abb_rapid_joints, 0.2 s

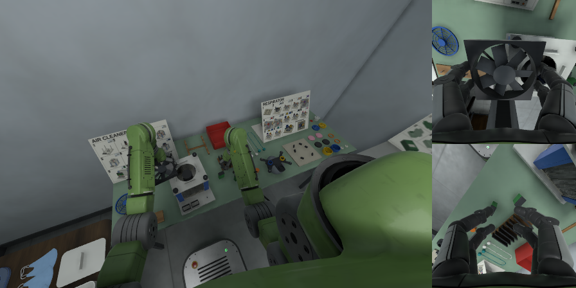R joints 7 -16 48 78 124 143 71, 453 -244 170, 0 0 -100, 69 72 0, 35, tips 18 -26 147, 18 25 146, -18 25 146, -18 -25 146. L joints -13 4 50 60 118 150 -131, 536 96 234, 1 0 -100, 14 -99 0, 113, tips 18 65 148, 18 -64 147, -18 -64 147, -18 65 147. Torso joints 846. Base. Head -21 52. Camera 104 -27 886, 58 -22 -79, -35 -94 0
T_ROB_R: MoveAbsJ [7.1,-15.8,48.2,78.3,123.8,143.0,70.6], vmax, fine, tool0;
T_ROB_R: g_MoveTo 34.8;
T_ROB_R: Set_thumb [18.3,-25.5,146.7];
T_ROB_R: Set_index [18.4,25.3,146.5];
T_ROB_R: Set_middle [-18.4,25.0,146.4];
T_ROB_R: Set_ring [-18.4,-25.3,146.5];
T_ROB_L: MoveAbsJ [-12.6,4.0,50.2,59.9,118.4,149.7,-130.8], vmax, fine, tool0;
T_ROB_L: g_MoveTo 113.2;
T_ROB_L: Set_thumb [18.4,65.3,147.6];
T_ROB_L: Set_index [18.4,-63.9,147.2];
T_ROB_L: Set_middle [-18.4,-63.6,146.6];
T_ROB_L: Set_ring [-18.4,65.3,146.6];
Set_torso [846.0];
Set_base [0.0,0.0,0.0];
Set_head [-20.6,51.6];

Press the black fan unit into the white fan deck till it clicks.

T_ROB_R: g_MoveTo 34.7;
T_ROB_R: Set_index [18.4,25.2,146.3];
T_ROB_R: Set_middle [-18.4,24.7,146.4];
T_ROB_R: Set_ring [-18.4,-25.5,146.4];
T_ROB_L: MoveAbsJ [-19.4,5.9,49.3,59.3,118.0,150.4,-126.6], vmax, fine, tool0;
T_ROB_L: g_MoveTo 98.4;
T_ROB_L: Set_thumb [18.4,26.9,148.7];
T_ROB_L: Set_index [18.4,-7.0,142.8];
T_ROB_L: Set_middle [-18.4,-5.6,141.2];
T_ROB_L: Set_ring [-18.4,5.5,141.6];
Set_base [0.1,0.0,0.0];
Set_head [-20.5,51.6];
